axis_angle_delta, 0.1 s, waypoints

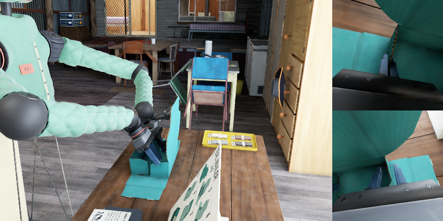R 729 -76 84, 59 3 -81, 5 -100 0, 33. L 698 158 22, 47 2 -88, 5 -100 0, 3. Base. Camera 1018 -1161 646, -22 93 -30, 97 23 1

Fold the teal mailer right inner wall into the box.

right position: -0.9 -2.2 2.6; rotation: -0.01 1.00 0.01 5.3
left position: 0.0 0.0 -1.3; rotation: 0.37 -0.89 -0.26 0.7; gripper: 0.0
base: 0.0 0.0 0.0
